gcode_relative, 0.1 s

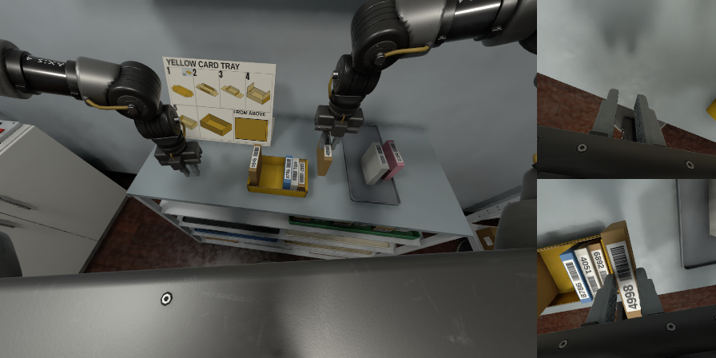R 487 -203 177, 0 0 -100, -16 -99 0, 24. L 462 231 97, 0 0 -100, 3 -100 0, 22. Base. Head -3 58. Camera 119 -3 586, 53 -3 -85, -5 -100 0

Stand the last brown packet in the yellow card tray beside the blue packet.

T1 G91 G1 X-1.4 Y13.2 Z-0.1 A0.0 B0.0 C0.0 S18.4
